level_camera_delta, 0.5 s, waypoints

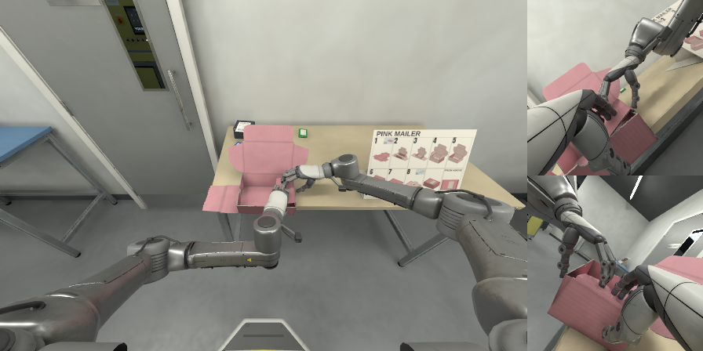R 122 572 495, -48 87 4, -87 -49 6, 58, tips 13 15 134, 25 88 135, 7 90 135, -11 87 131. L 73 575 410, 12 88 47, -21 48 -85, 83, tips 11 -2 134, 24 -102 135, 6 -100 135, -11 -100 131. Base. Head 0 45. Camera 639, 0 71 71, 100 0 0

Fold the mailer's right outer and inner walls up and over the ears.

R498516494499500485480t501509499i500495500m500499500r500499500 L501493492498501501496t500499500i501503501m500501500r500502500 B500500500
